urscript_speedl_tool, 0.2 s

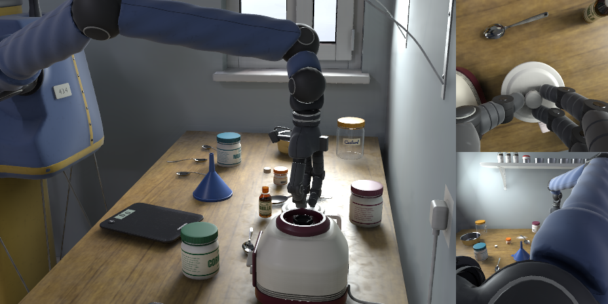R 164 501 1215, 0 100 1, 48 -1 88, 14, tips 0 -22 176, 15 20 178, -15 11 178. Base. Camera 618, -1 30 95, 100 2 0

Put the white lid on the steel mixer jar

speedl(in_tool([0.000, 0.000, 0.000, 0.00, 0.00, 0.00]), a=5)
rq_move(212)
set_thumb([0.000, -0.035, 0.003])
set_index([0.000, 0.038, 0.001])
set_middle([0.000, 0.058, 0.000])
set_base([0.000, 0.000, 0.00])
